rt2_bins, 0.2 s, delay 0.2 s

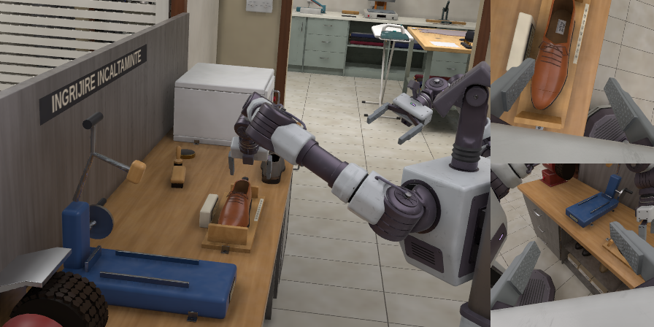R 381 -100 406, -2 93 -38, 94 14 30, 104. L 710 119 206, 38 -38 -84, -71 -70 0, 104. Camera -773 1326 888, 74 -59 -32, -61 -79 6

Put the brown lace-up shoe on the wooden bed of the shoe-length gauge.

0 128 128 128 128 128 128 0 128 128 128 128 128 128 1
